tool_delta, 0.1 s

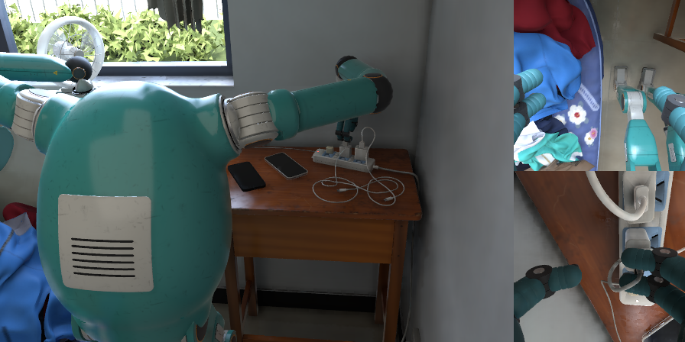R 252 754 1517, 7 99 15, -47 17 -86, 30, tips 0 -22 129, 12 25 133, -12 24 133. L -505 693 1393, 0 100 0, 99 0 -12, 95, tips 0 57 146, 12 -56 146, -12 -56 146. Base. Camera 1585, -3 50 87, 100 5 0

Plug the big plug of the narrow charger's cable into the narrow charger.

R500504499501501500507t500500500i500501500m500513505 L500500500500500500501t500500501i500500500m500500500 B500500500
